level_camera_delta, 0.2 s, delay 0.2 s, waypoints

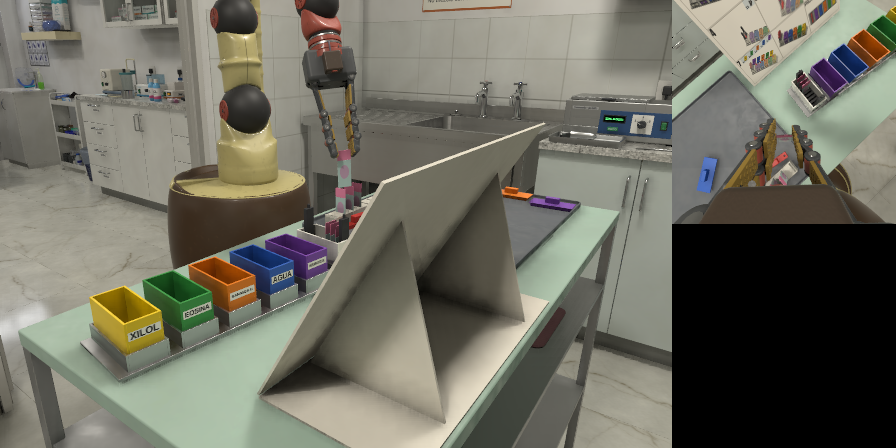R 14 163 925, 18 91 -38, -97 10 -22, 25. Base. Camera 1226, 0 32 95, 100 0 0

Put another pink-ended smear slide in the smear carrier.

R490501468497483497493 B501499500
